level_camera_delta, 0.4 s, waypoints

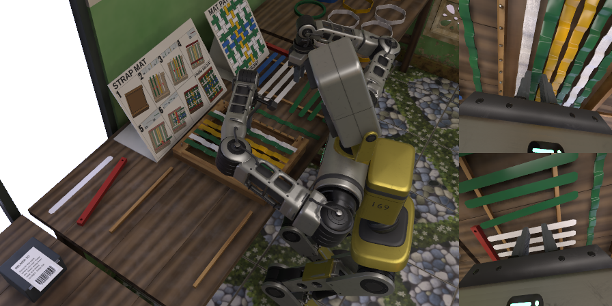R 252 1118 1332, 0 100 0, -56 0 -83, 25. L 55 1136 1087, 0 100 0, -56 0 -83, 19. Base. Camera 1206, 0 76 65, 100 0 0

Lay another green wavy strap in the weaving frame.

R500500500 L500506501500499500495 B500500500
